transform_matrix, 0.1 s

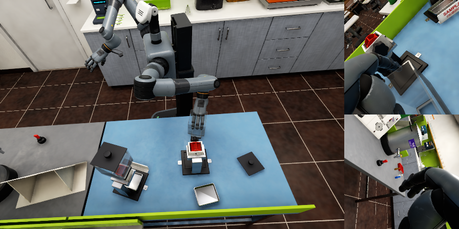R 477 -49 1018, 54 -25 -80, 66 72 22, 86, tips 16 -4 124, 28 98 125, 6 98 124, -17 98 121. L -87 459 896, 0 1 -100, -41 -91 -1, 96, tips 17 21 119, 30 -112 121, 6 -109 124, -18 -109 120. Base. Camera 118 1032 1707, -7 -62 -78, -98 20 -7
right matrix: -0.525 0.655 0.543 0.477 0.645 0.722 -0.248 -0.049 -0.555 0.220 -0.802 1.018; gripper: 0.086; thumb: 0.016 -0.004 0.124; index: 0.028 0.098 0.125; middle: 0.006 0.098 0.124; ring: -0.017 0.098 0.121
left matrix: 0.911 -0.412 0.001 -0.087 -0.412 -0.911 0.006 0.459 -0.001 -0.006 -1.000 0.896; gripper: 0.096; thumb: 0.017 0.021 0.119; index: 0.030 -0.112 0.121; middle: 0.006 -0.109 0.124; ring: -0.018 -0.109 0.120
base: 0.000 0.000 0.000

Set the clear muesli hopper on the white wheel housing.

right matrix: -0.525 0.656 0.543 0.477 0.645 0.723 -0.249 -0.049 -0.555 0.220 -0.802 1.018; index: 0.028 0.097 0.124
left matrix: 0.911 -0.412 0.001 -0.087 -0.412 -0.911 0.005 0.459 -0.001 -0.005 -1.000 0.895; thumb: 0.016 0.015 0.120; index: 0.029 -0.105 0.123; middle: 0.006 -0.109 0.122; ring: -0.018 -0.106 0.121
